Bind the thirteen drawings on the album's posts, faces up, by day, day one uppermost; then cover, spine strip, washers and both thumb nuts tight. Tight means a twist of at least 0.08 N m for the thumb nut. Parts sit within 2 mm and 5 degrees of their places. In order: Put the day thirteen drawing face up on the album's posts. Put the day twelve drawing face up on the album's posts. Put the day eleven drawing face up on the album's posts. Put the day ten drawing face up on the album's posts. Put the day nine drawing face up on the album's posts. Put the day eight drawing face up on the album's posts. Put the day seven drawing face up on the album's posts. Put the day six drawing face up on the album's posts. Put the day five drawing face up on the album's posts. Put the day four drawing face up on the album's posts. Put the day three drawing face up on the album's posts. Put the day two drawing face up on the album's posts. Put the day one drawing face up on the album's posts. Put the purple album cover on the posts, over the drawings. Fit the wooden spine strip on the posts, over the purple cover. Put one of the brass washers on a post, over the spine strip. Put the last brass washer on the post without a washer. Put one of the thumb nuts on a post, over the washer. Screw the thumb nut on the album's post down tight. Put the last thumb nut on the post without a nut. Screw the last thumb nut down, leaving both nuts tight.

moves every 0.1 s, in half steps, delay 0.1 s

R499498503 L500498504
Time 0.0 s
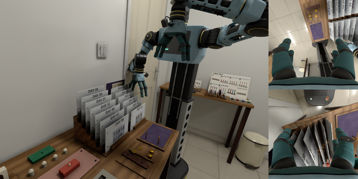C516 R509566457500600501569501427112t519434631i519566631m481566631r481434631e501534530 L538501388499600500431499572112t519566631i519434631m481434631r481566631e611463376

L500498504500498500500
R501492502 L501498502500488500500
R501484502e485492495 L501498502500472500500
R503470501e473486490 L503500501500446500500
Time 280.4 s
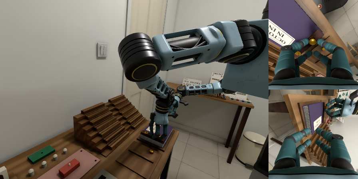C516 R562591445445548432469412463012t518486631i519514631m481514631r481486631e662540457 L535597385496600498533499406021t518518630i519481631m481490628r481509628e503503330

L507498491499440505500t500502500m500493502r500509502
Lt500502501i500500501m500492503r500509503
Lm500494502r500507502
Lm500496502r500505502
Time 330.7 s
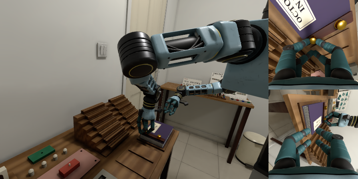C516 R562590445445548432469412463012t518486631i519514631m481514631r481486631e662540457 L519597394494600497545500411011t519513629i519485631m481496630r481505630e502502334

hold
Lt500474484i500542467m500539465r500462466
L504498500t500486494i500524488m500522486r500479487
L504494500t500501500i500499500m500499500r500501500
L504488500t500502500i500498500m500498500r500502500
L506478499t500504500i500496500m500496500r500504500
L509474495500494500500t500508501i500493500m500486500r500513500
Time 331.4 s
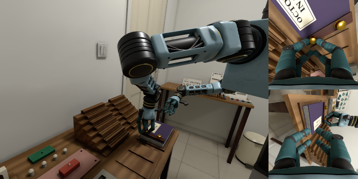C516 R562591445445548432469412463012t518486631i519514631m481514631r481486631e662540457 L519596394494600496545500411016t519515629i519483631m481494631r481507630e502502334

L516474488502488499500t500509501i500493500m500486500r500513500
L534480475502474496500t500504501i500497500r500511501
L550488463503464494500r500506501
L566494454507456491500t500499501m500497500
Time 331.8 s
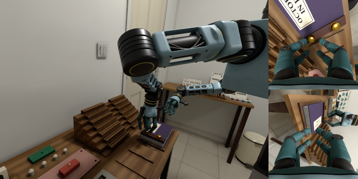C516 R562591445445548432469412463012t518486631i519514631m481514631r481486631e662540457 L522593393495600497550500413030t519523630i519477631m481481631r481519630e502501331

L573498450507452491500r500502500
L563498458507458491500
L551500468503464494500
L533500481502478496500
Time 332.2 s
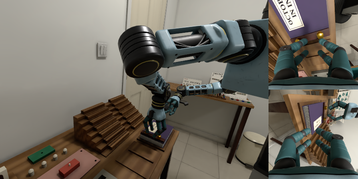C516 R562590445445548432469412463012t518486631i519514631m481514631r481486631e662540457 L531592386499600500569500428028t519522631i519478631m481478631r481521631e503500326

hold
hold
hold
hold
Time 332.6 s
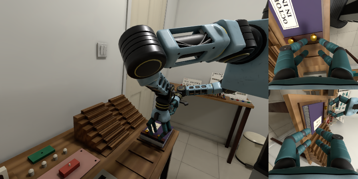C516 R562591445445548432469412463012t518486631i519514631m481514631r481486631e662540457 L535592384501600501576500435028t519522631i519478631m481478631r481522631e504500324

hold
L503502501t500499500i500501500m500501500r500499500
L503504501498500501500
L505510501495500503500
L505514501494500506500
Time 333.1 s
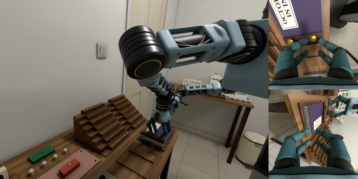C516 R562590445445548432469412463012t518486631i519514631m481514631r481486631e662540457 L535593384501600500576500435026t519521631i519478631m481479631r481521631e504501325

L505518501492500507500
L504518502492500507500
L504514502492500507500
L505510501
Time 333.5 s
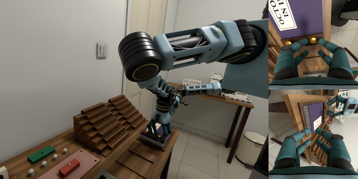C516 R562591445445548432469412463012t518486631i519514631m481514631r481486631e662540457 L536596384498600496576499435026t519521631i519479631m481479631r481521631e503503329

hold
hold
hold
hold
L501500497
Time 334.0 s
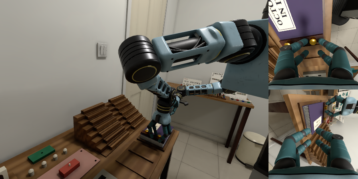C516 R562590445445548432469412463012t518486631i519514631m481514631r481486631e662540457 L536597384496600494576499435026t519521631i519479631m481479631r481521631e503505331

L501502497t500495500i500504500m500504500r500496500
hold
L501502497t500495500i500505500m500504500r500496500
Lt500495500i500504500m500504500r500496500
Lt500495500i500505500m500504500r500496500
